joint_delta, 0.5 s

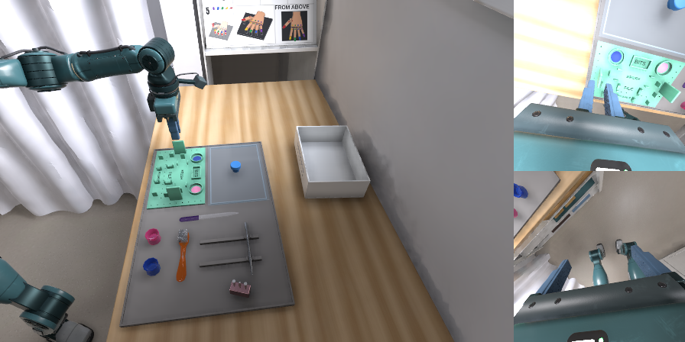R joints 87 5 -77 89 -93 102 -96, 413 54 177, 0 0 -100, 0 -100 0, 110. L joints 46 63 -28 68 64 -103 17, 458 561 89, 0 0 -100, 42 -91 0, 18. Torso joints 355. Base. Camera 854 51 565, -21 66 -72, 95 31 1

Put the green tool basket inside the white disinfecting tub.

L481495503493501522501500
